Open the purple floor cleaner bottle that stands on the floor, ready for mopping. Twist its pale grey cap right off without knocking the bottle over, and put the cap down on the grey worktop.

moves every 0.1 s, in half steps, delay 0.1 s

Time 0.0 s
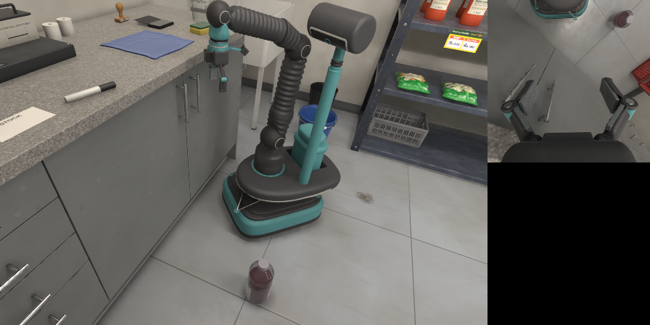C539 R483610494500600500538500407096e558587544

hold
R504506495500502500500
R509514486500506500500
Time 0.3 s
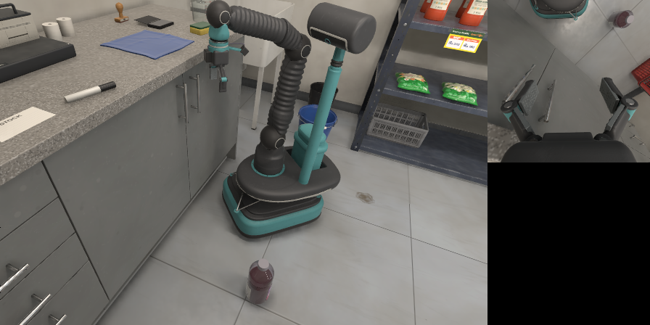C539 R483610494500600500538500407096e558587543

R516526474500510500500
R522538464500514500500
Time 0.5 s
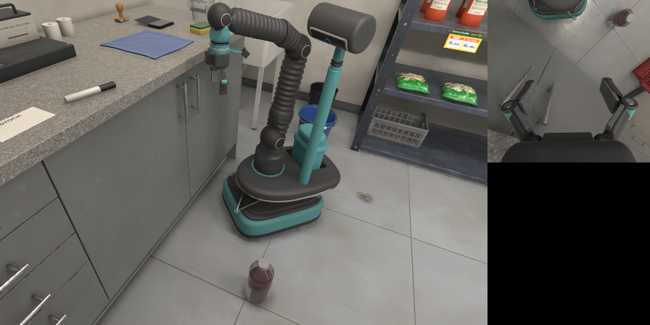C539 R484612492500600500535500406096e558587544

R527548455500518500500
R533558447500522500500
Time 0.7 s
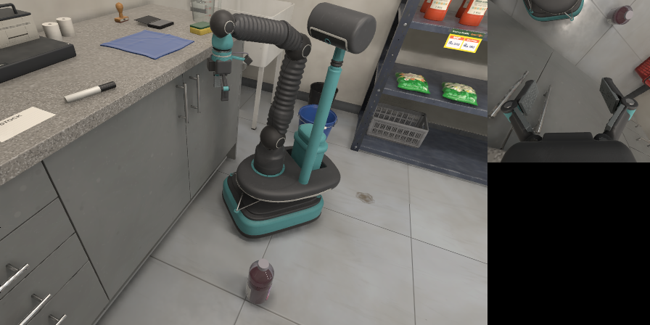C539 R486617488500600501530501404096e558587545

R538566441498524499500
R542570436498526499500
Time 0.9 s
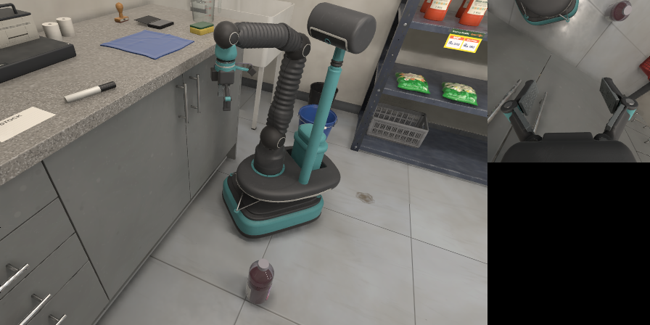C539 R490624482500600501521501402096e558587547

R543572435497526500500
R544574433497526500500
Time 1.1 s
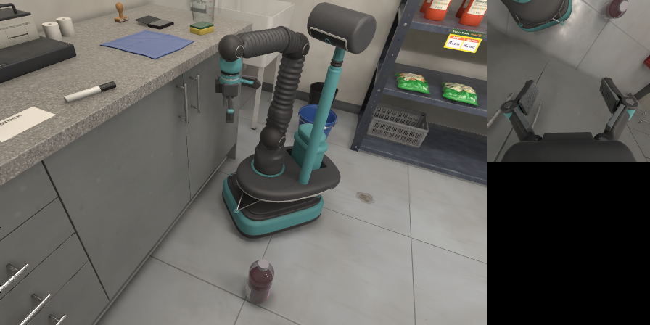C539 R495631475500600501512501401096e557587547

R543574432498526499500
R541572430498528499500
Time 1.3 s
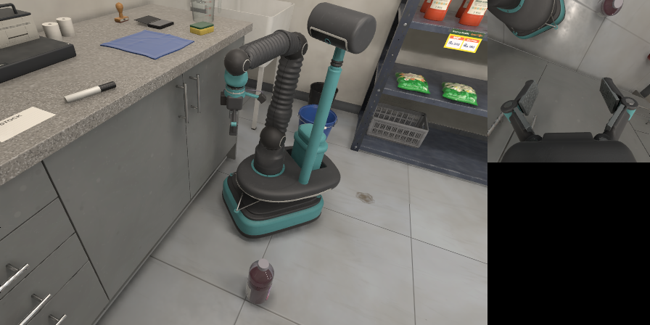C539 R499639468500600501502501400096e555587547

R543570432498528499500
R544570433498526499500
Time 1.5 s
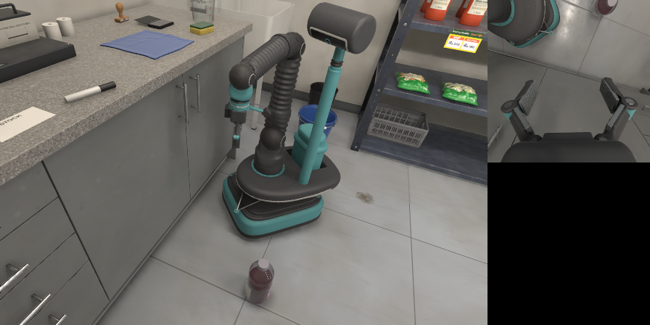C539 R504647461500600501492501400096e552587545

R544570433498526499500
R544572433497526500500
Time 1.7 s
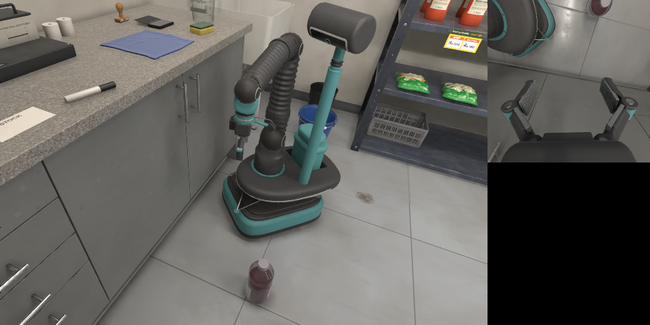C539 R509654453500600501483501402096e549586541

R544574433497528500500
R543572435498528499500
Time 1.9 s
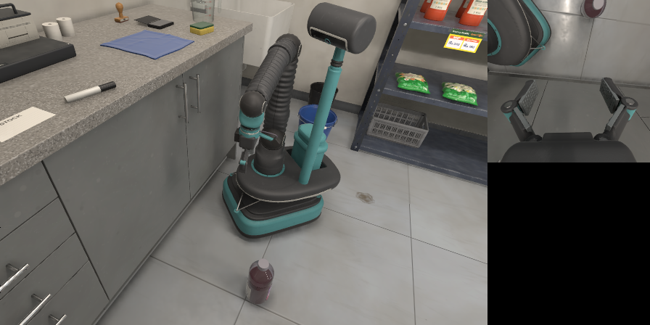C539 R513662446500600501473501404096e547586536

R542572436498526499500
R541574438498526499500
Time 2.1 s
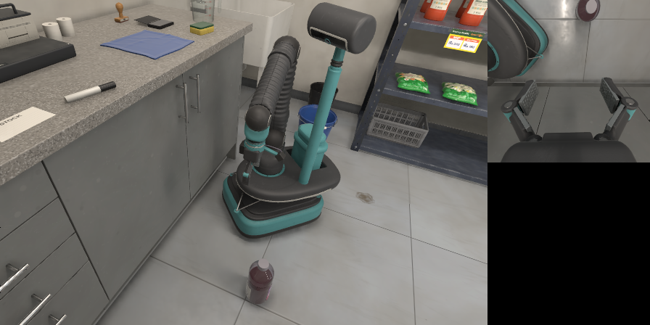C539 R518670439500600501463501407096e545586530

R540578442498528499500
R538582444497528500500
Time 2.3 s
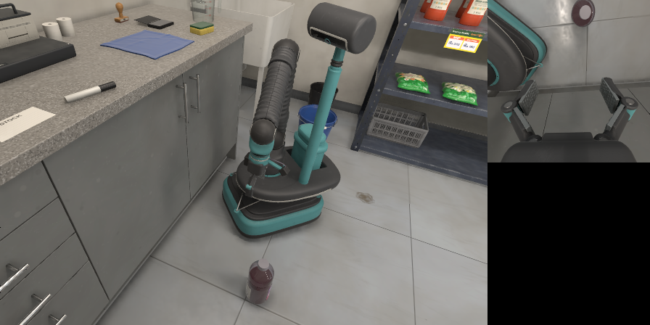C539 R522678433500600501454501411096e543587523

R536584444497526500500
R534586443498526499500
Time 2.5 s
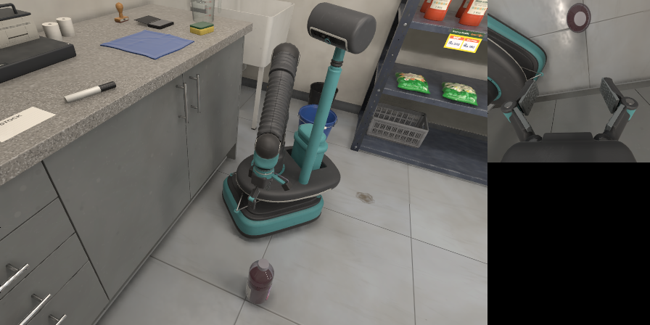C539 R527687427499600501445500416096e543588515

R531590446498528499500
R531592453498528499500
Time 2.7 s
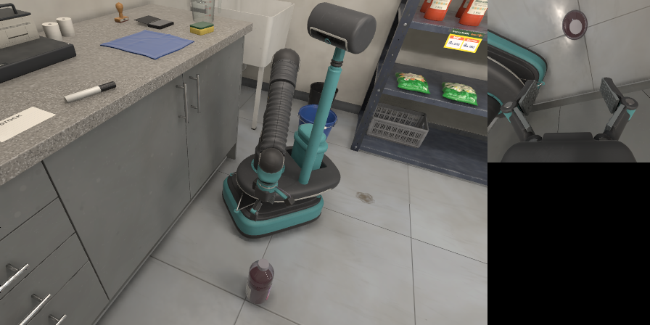C539 R530696421500600501437501422096e542591506

R525596456497526500500
R519598458497526500500
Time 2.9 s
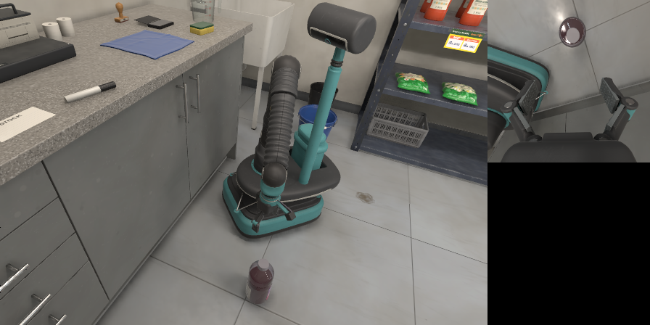C539 R533706416500600501430501429096e542594498

R513600465498528499500
R513600472498528499500
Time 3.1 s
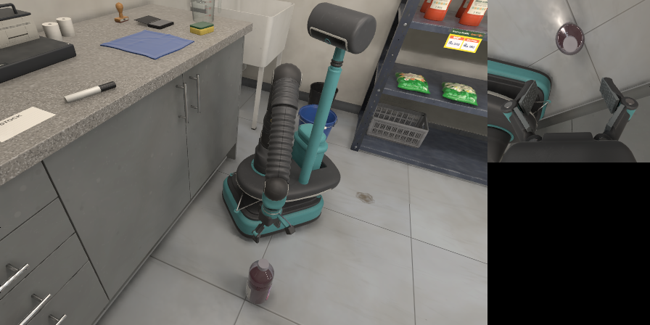C539 R535717412500600501423500436096e542598489

R512596479497526500500
R510588485497522500500
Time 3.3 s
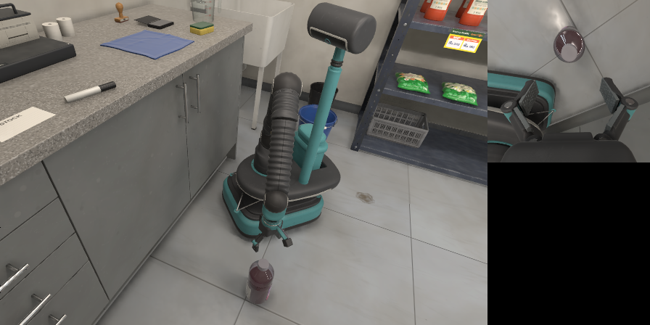C539 R537727409500600501417500444096e542602481

R506576489498520499500
R502566494500516500500
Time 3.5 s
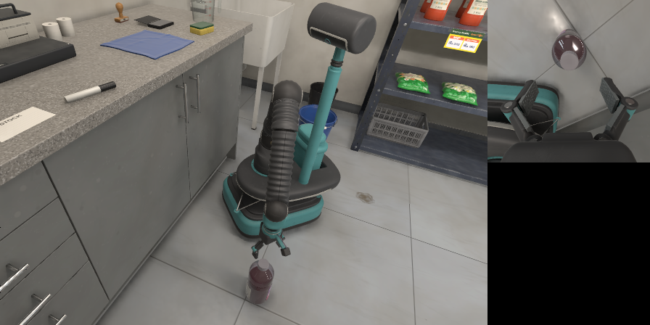C539 R538737408500600500413500451096e543606475

R501550496500512500500
R501534498498508499500
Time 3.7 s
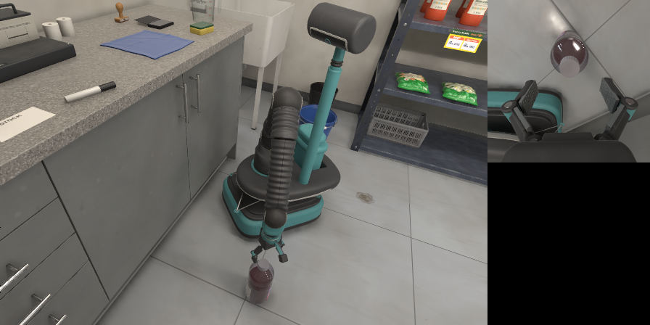C539 R538743407500600501410500456096e542610470

R500518500497506500500
R498508499499502502500
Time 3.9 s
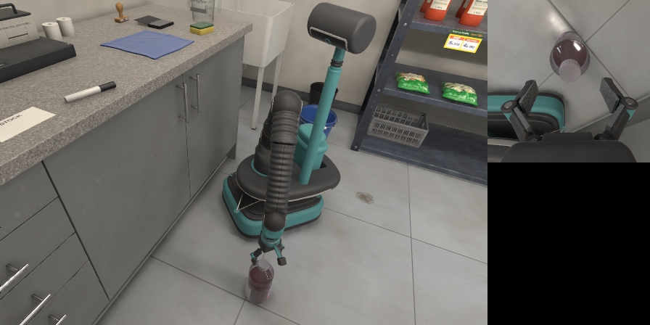C539 R538746407500600500409501458096e542612467

hold
hold
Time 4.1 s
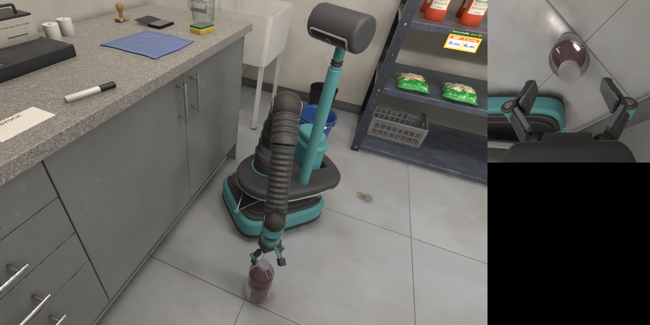C539 R538747407500600500409500459096e542613467

R500500503500500500464
R499512504
R496524505
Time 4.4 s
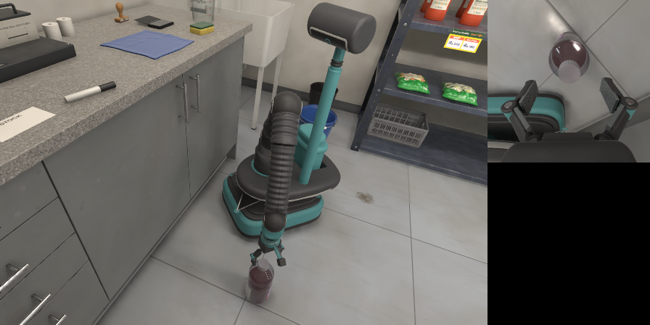C539 R538747407500600500409500459096e542613467

R495536506
R496538507
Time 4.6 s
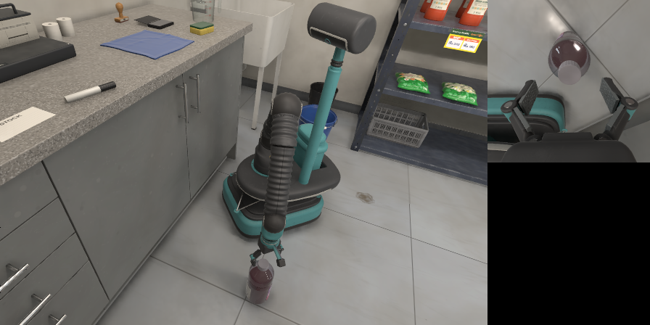C539 R538749408500600500409500459096e542614465

R499534504
R500528500
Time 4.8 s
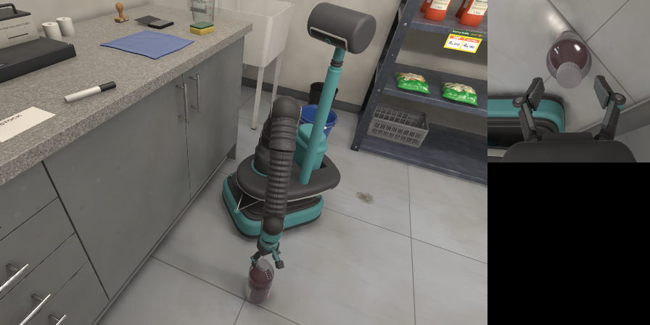C539 R538754408500600500409500459070e542616463

R500518500
R500510500
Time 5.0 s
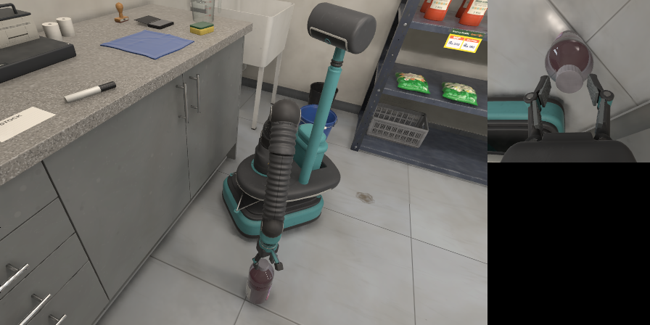C539 R537757408500600500409500459060e541618461

R500504500
R500502500
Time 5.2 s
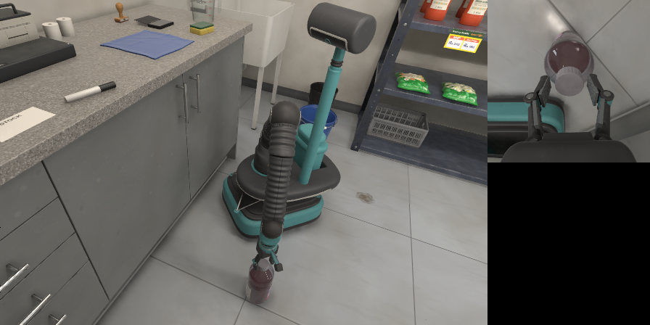C539 R537758408500600500409500459060e541619461

R500500500500500500460
R500500500500500500460
R500500500500500500460
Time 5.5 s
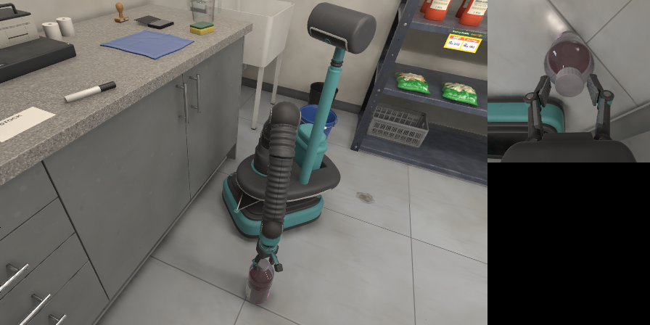C539 R538758408500600500409500459060e541619461

hold
hold
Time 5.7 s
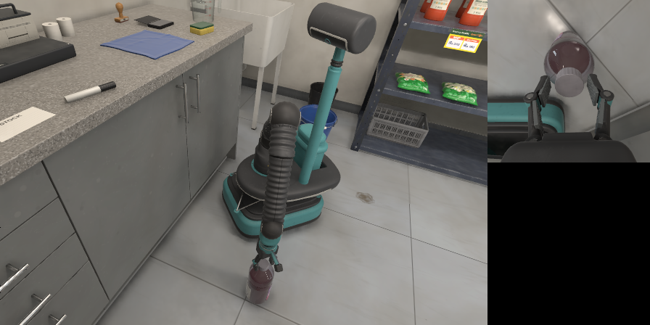C539 R538758408500600500409500459059e541619460

R500498500500500500460
R500498500500500500490
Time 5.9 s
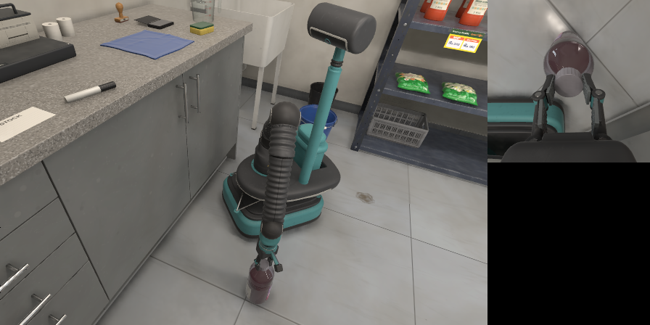C539 R537758408500600500409500459042e541619460

R500498500500500500490
R502498501500500500490
hold
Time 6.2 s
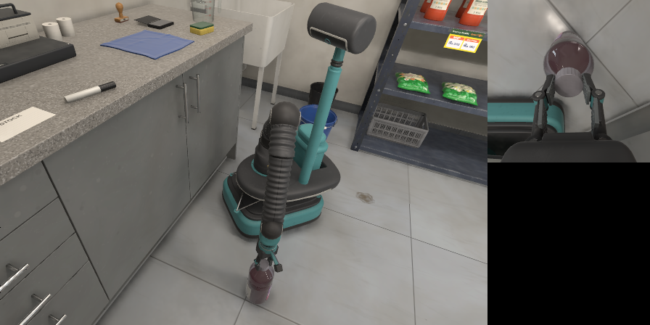C539 R537758408500600500409500459042e541619460

hold
hold
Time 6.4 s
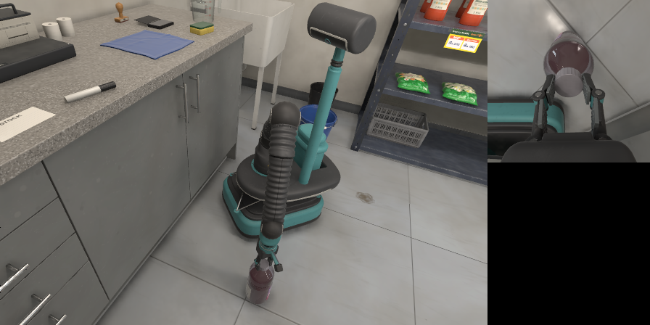C539 R537758408500600500409500459042e541619461

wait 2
R500502500
R499508502
R500514503
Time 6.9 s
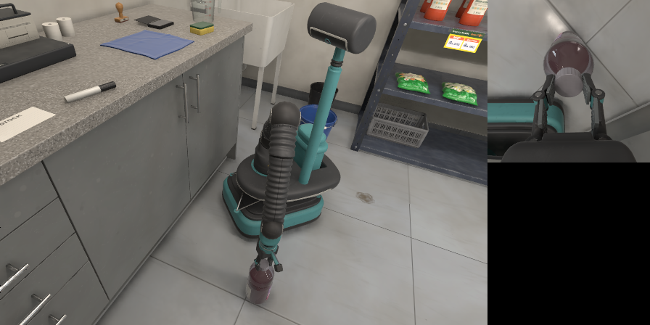C539 R537758408500600500409500459042e541619460

R502518504
R502520504
R502522504501496498500
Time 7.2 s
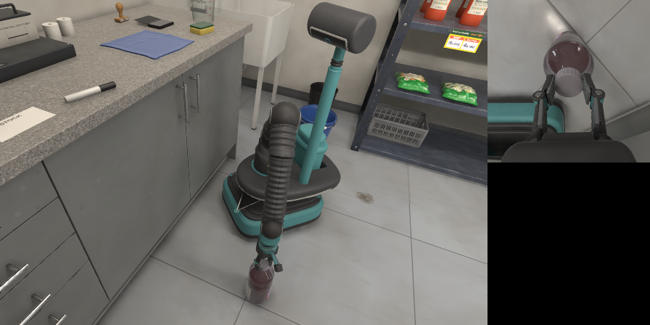C539 R537758408500600500409500459042e541619460

R502524504501490498500
R502524504500482500500
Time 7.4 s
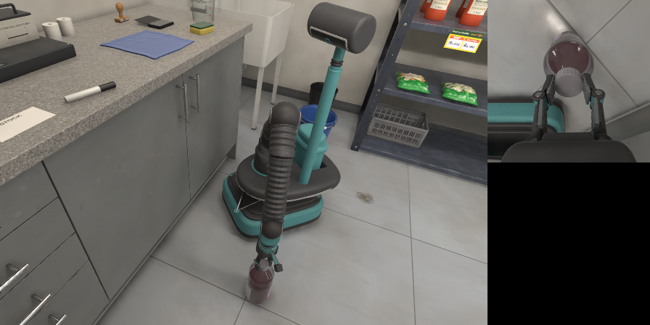C539 R537758408500600500409500458042e541619460

R502524504500470500500
R502524504501458498500
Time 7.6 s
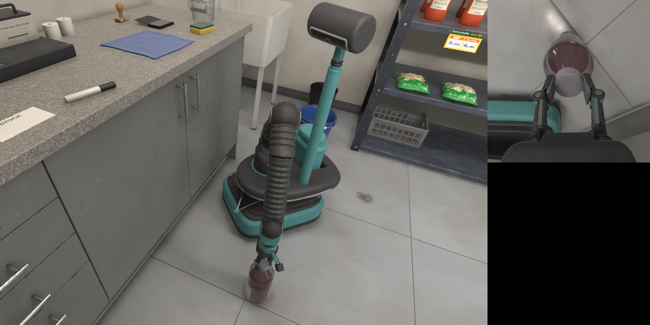C539 R537758408500600500412499452042e541619460

R502524504501444498500
R502524504501428498500
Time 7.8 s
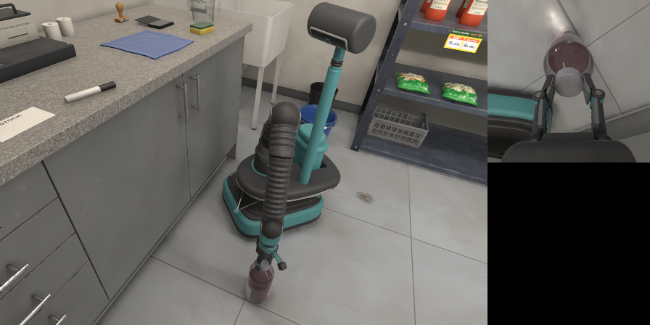C539 R537758408500600500421500439042e541619460

R502524504501420498500
R500524503501420498500
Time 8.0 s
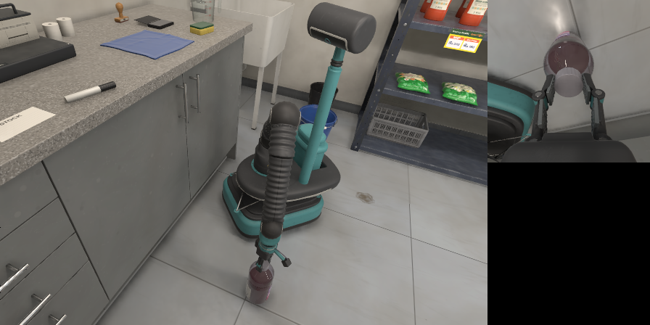C539 R537758408500600500440499420042e541619460

R500524503501436498500
R502524504500466500500
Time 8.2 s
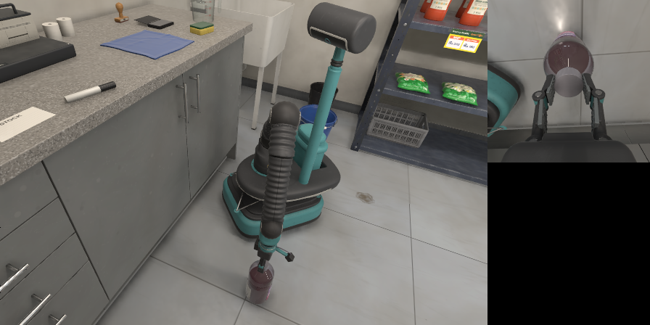C539 R537758408500600499464500407042e541619460

hold
hold
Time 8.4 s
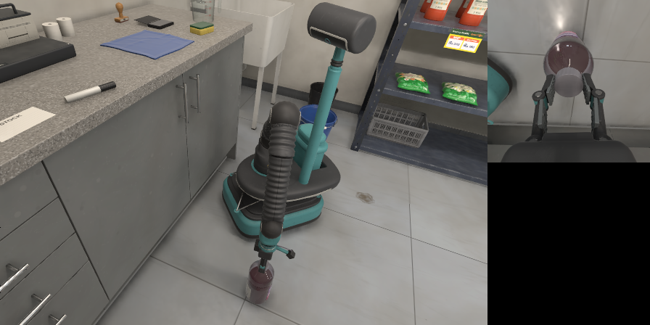C539 R537758408500600499472499404042e541619461

R502512501503470500500
R502520501503436500500
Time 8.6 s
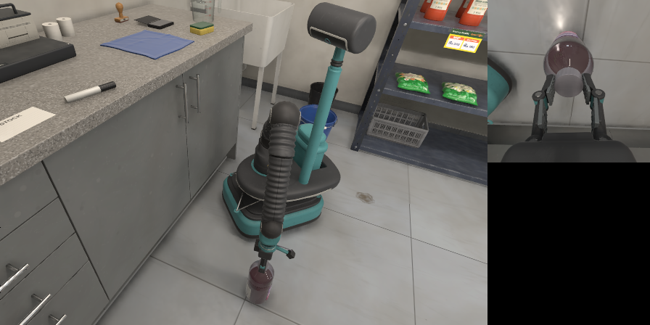C539 R537758408500600499475499403042e541619461

R502520504500412500500
R502520504500398500500
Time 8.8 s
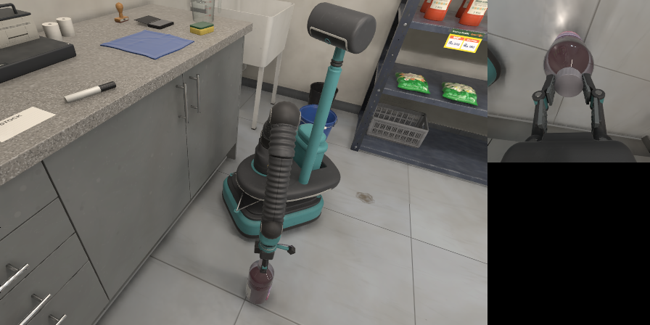C539 R537758408500600500502500400042e541619460

R500520503502390501500
R500518503502388501500
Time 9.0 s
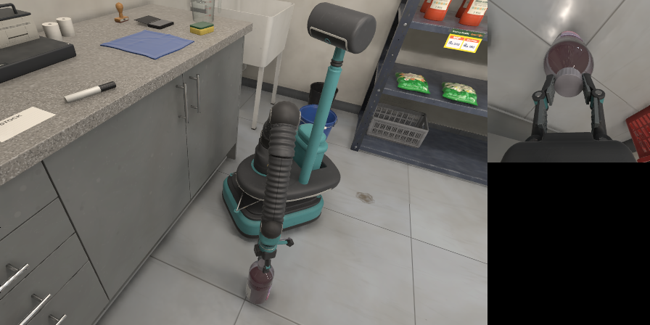C539 R537758408500600499539499408042e541619461

R502518501502388501500
R502516501502388501500
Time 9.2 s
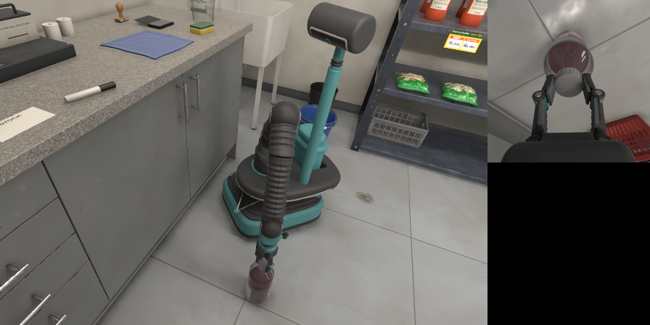C539 R537758408500600500573500431042e541619461

R502516501500386500500
R502516501500386500500
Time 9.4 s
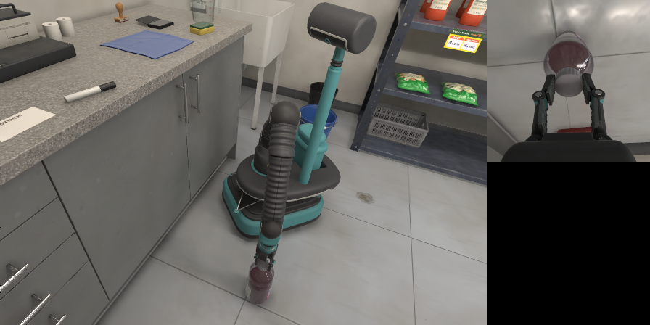C539 R537758408500600500594500466042e541619461

R502514501502388501500
R502514501500388500500
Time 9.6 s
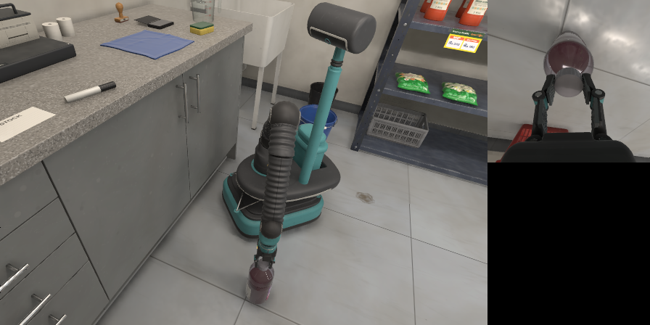C539 R537758408500600500600500506042e541619461

R502512501500388500500
R502512501500388500500
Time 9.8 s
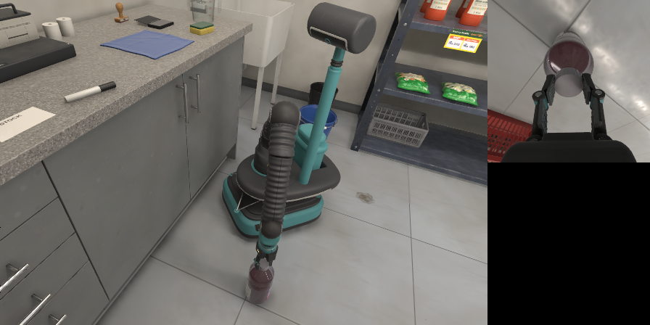C539 R537758408500600500589500545042e541619461

R502512501500388500500
R502510501500388500500
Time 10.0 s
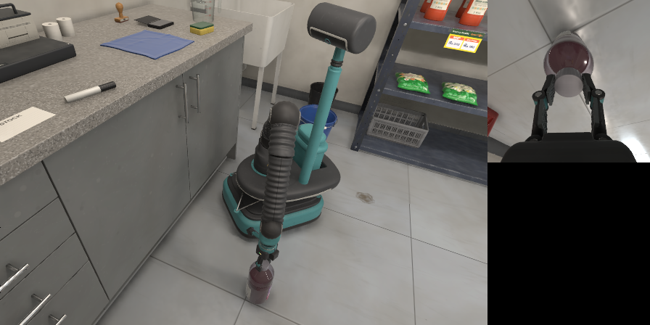C539 R537758408500600500564500577042e541619461

R502510501500388500500
R502508501500388500500
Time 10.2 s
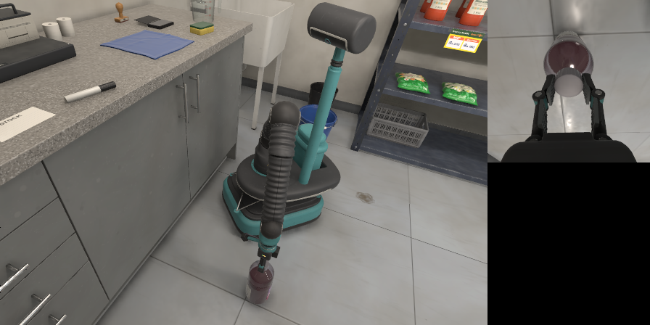C539 R537758408500600500528500596042e541619461

R502506501500388500500
R502506501500388500500
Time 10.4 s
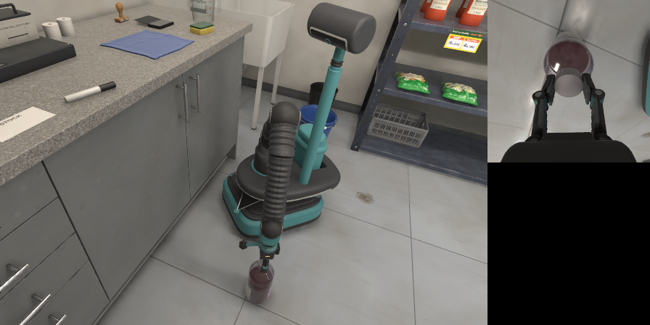C539 R537758408500600500488500599042e541619461

R502504501498388499500
R502504501498390499500
